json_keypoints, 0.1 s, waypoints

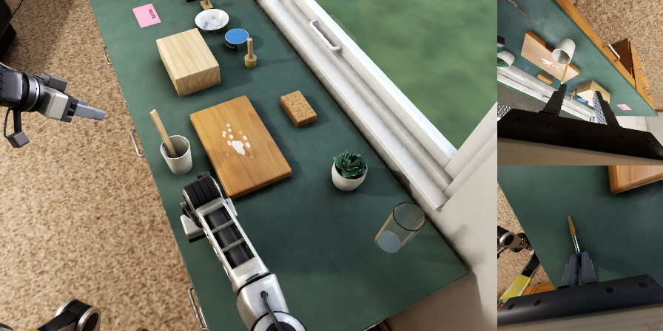R 418 -253 26, 1 0 -100, 68 -73 0, 8. L 510 47 260, 54 -24 -81, 26 96 -12, 50. Camera 154 -461 829, 50 21 -84, 35 -94 -3
{"right": {"points": [416.9, -253.8, 146.5, 408.2, -243.3, 26.4, 426.9, -263.5, 26.5]}, "left": {"points": [445.4, 76.3, 356.9, 519.1, 80.4, 256.1, 501.1, 13.4, 264.4]}}

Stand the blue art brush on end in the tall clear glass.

{"right": {"points": [417.5, -253.1, 153.5, 411.5, -246.6, 33.4, 425.0, -261.3, 33.6]}, "left": {"points": [445.9, 76.0, 356.6, 519.6, 80.1, 255.7, 501.6, 13.1, 264.0]}}
